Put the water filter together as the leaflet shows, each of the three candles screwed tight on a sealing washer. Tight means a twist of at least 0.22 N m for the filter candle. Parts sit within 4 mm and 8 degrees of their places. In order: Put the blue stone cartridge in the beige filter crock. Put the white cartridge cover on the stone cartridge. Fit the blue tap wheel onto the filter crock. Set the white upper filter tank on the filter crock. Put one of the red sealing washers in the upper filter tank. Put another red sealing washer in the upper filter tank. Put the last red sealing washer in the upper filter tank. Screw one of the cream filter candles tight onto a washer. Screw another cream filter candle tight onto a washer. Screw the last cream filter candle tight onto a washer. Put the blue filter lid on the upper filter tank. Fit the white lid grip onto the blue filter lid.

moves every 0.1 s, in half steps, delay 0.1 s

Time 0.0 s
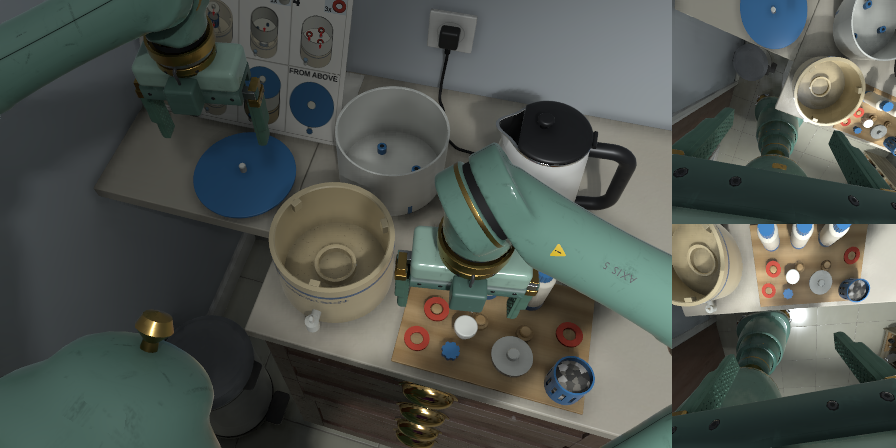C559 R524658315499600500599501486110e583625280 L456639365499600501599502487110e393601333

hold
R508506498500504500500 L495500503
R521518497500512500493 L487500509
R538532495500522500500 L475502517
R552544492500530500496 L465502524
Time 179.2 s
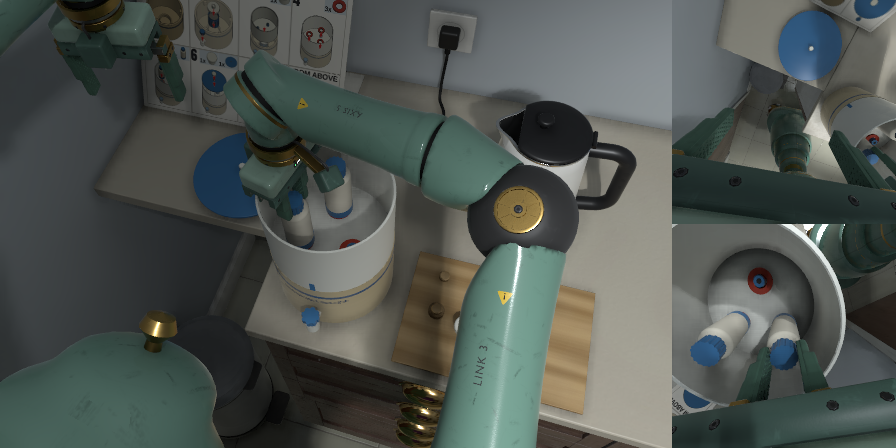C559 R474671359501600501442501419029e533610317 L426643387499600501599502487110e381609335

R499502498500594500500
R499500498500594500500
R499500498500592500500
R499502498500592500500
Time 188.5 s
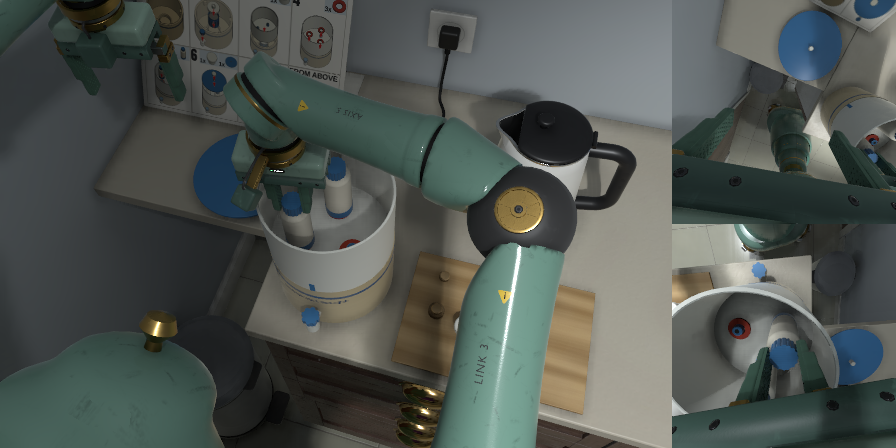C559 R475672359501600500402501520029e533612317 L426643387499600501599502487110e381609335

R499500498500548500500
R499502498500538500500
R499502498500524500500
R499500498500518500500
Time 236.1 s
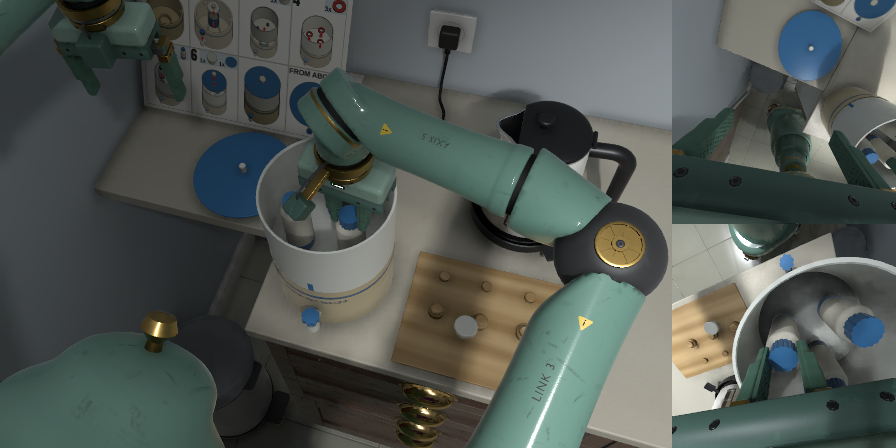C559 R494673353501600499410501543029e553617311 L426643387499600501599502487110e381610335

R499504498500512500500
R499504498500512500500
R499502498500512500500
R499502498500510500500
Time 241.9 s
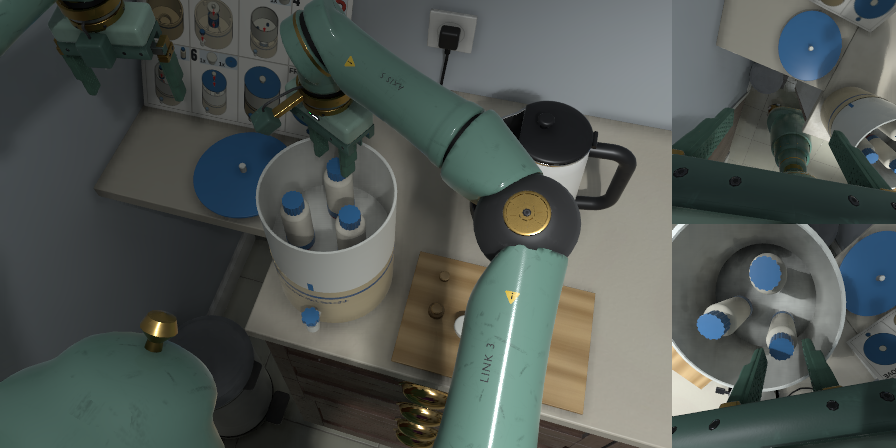C559 R490667374501600499430501571041e536616318 L426643387499600501599501487110e381609335

R501508497
R503518496
R503522496
R501520497
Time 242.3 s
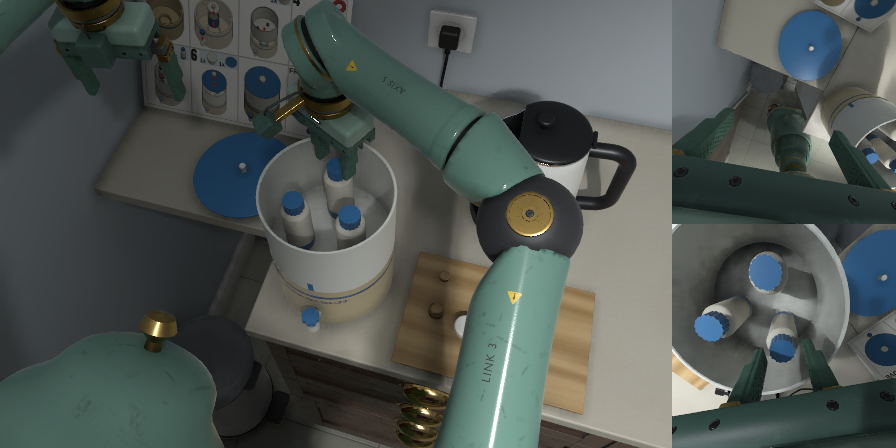C559 R490669373501600499430501571041e537617318 L426643387499600501599501487110e381610335

R501514497
R501510497
hold
hold
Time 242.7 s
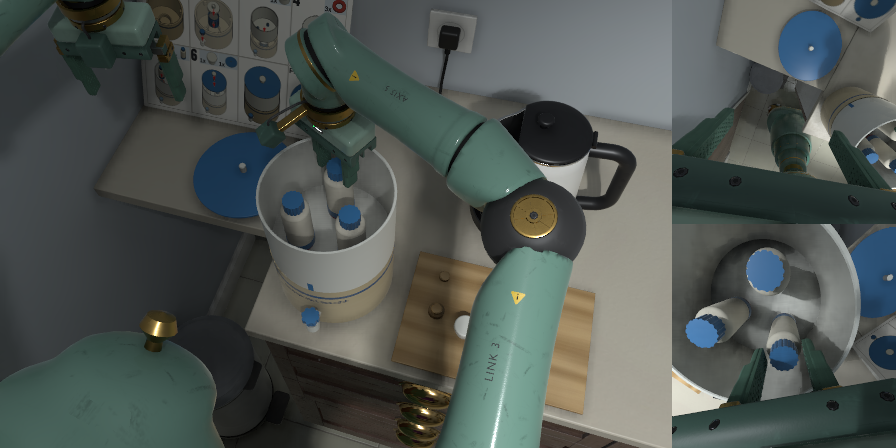C559 R490672373501600499430501571041e538619319 L426643388499600501599501487110e381610335

hold
R499500498500500500460
hold
hold
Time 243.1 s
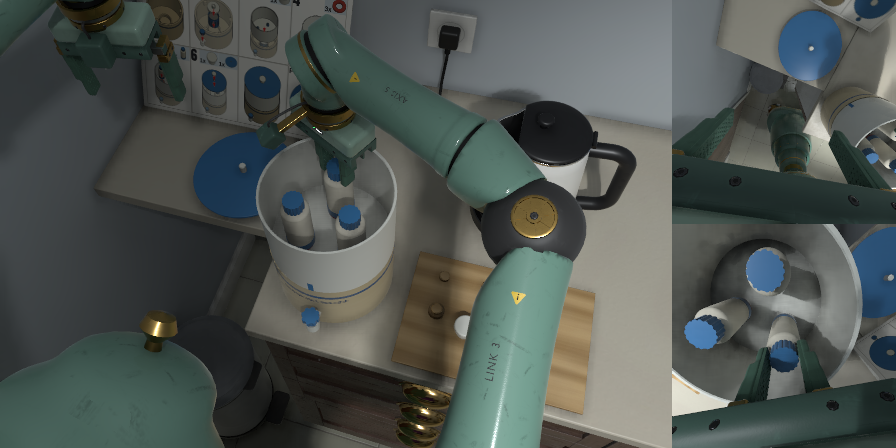C559 R490673373501600499430501571029e538619319 L426643387499600501599501487110e381610335

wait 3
R499500498500502500500
R499500498500506500500
R499502498500508500500
R500502500500510500500
R500504500500510500500
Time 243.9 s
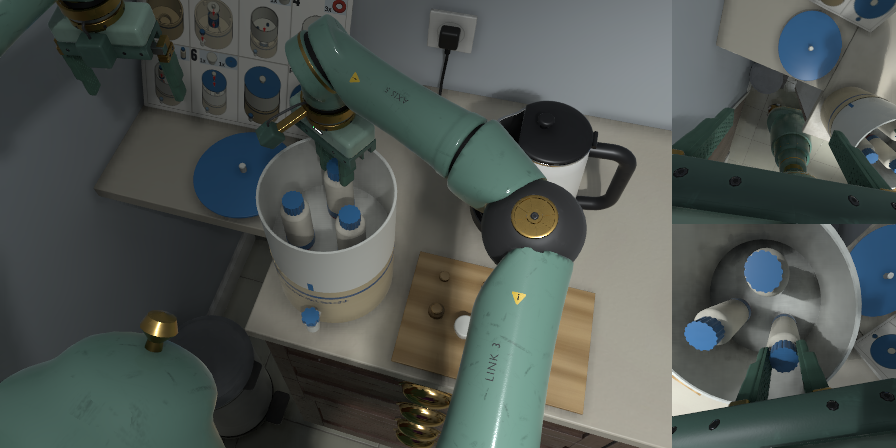C559 R490673373501600499431501573029e538619319 L426643387499600501599502487110e381609335

R500504500500512500500
R500502500500512500500
R500502500500510500500
R500504500500510500500
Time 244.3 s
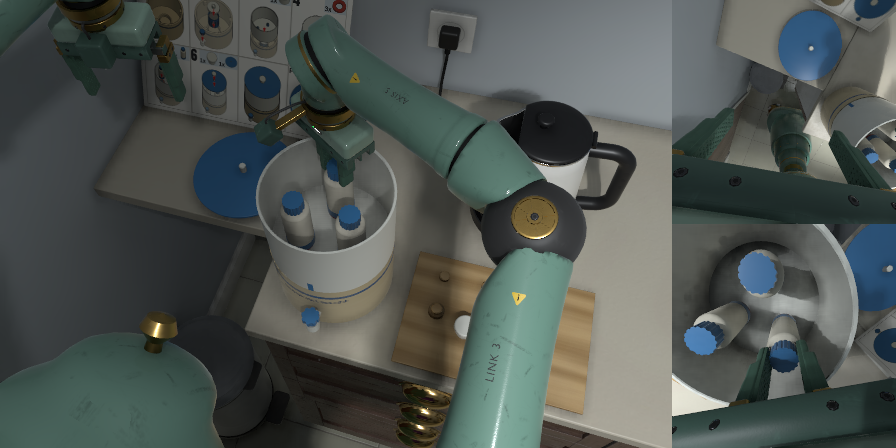C559 R490673373500600499436501577029e538619319 L426643387499600501599501487110e381610335

R500504500500512500500
R502502499500510500500
hold
hold
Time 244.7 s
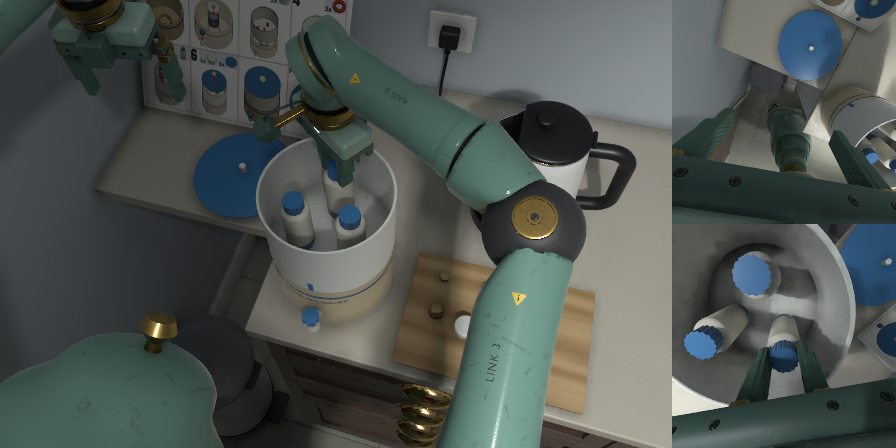C559 R490673373500600499440501580029e538619319 L426643387499600501599501487110e381610335

hold
R499504498500504500500
R499504498500508500500
R500502500500510500500
R502502499500510500500
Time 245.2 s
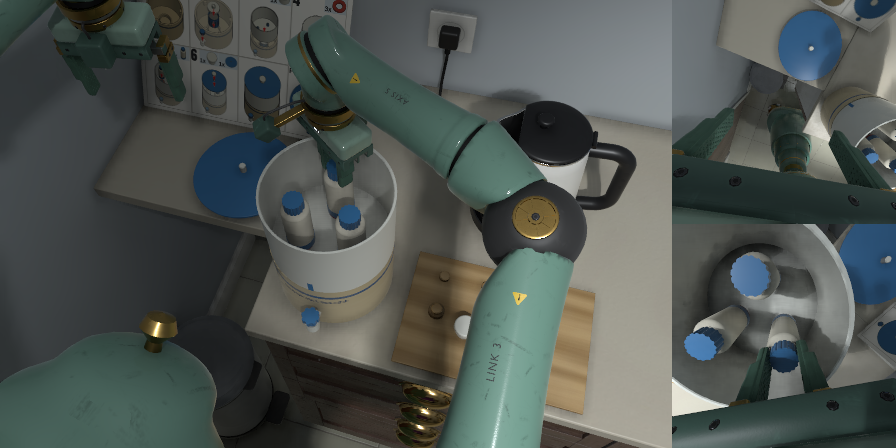C559 R490673373500600500442500581029e538619319 L426643387499600501599501487110e381609335

R502504499500510500500
R501504497500512500500
R501502497500512500500
R502502499498512501500
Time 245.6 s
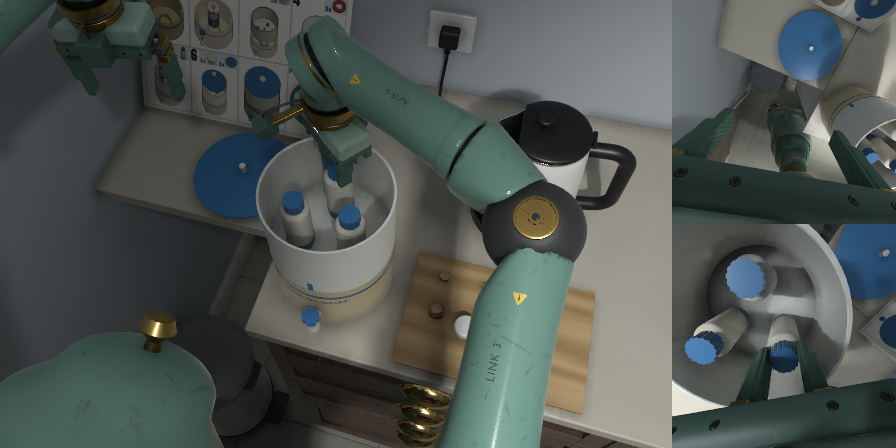C559 R490673373500600500447500585029e538620319 L426643387499600501599501487110e381610335

R502504499498510501500
R501504497500510500500
R501502497500508500500
hold
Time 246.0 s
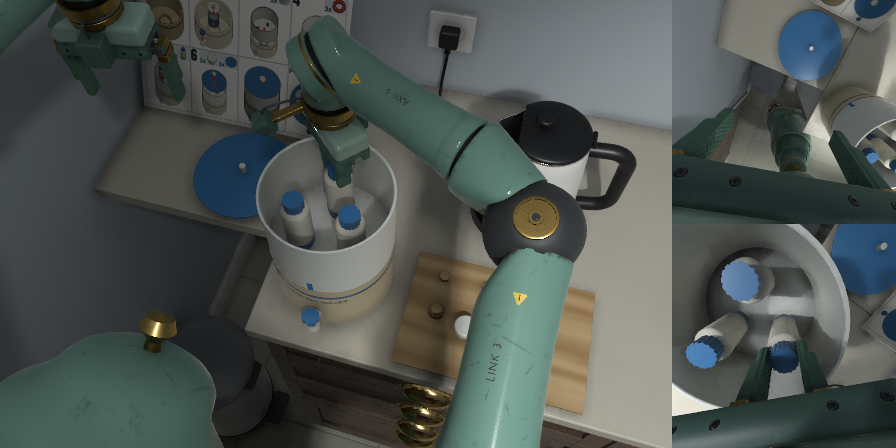C559 R490673373500600500452500588029e538620319 L426643387499600501599501487110e381609335

hold
R501498497500500500500
hold
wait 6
R501498497500500500514
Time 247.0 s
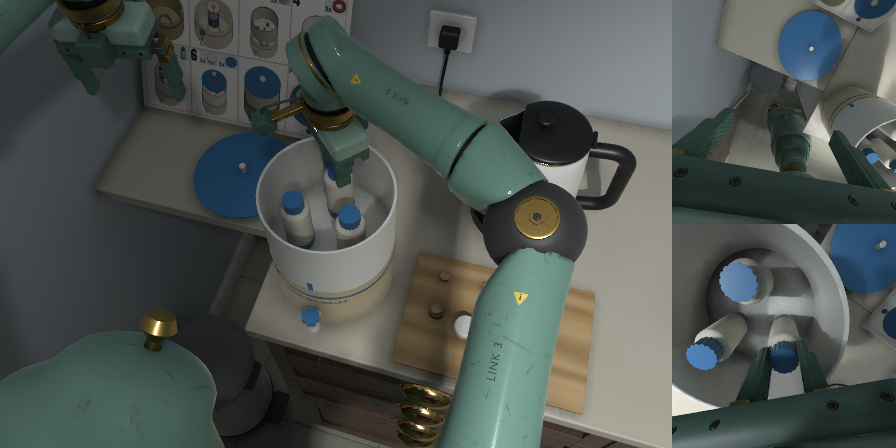C559 R490673373500600500453500588029e538620319 L426643388499600501599501487110e381609335

R501498497500500500512
hold
hold
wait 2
R500480500500504500500 L504510503502500499496
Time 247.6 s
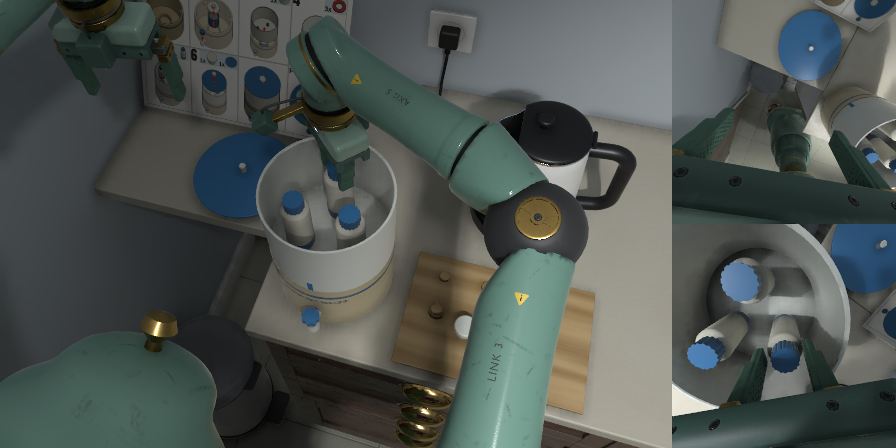C559 R490673373500600500453500588041e538620319 L426643388499600501599501487110e381610335

R501460497 L507522510504500500488
R506436490497502499500 L510536515504500500500
R515424481497500499505 L514544520506500499492
R539440465 L515550522508500498500
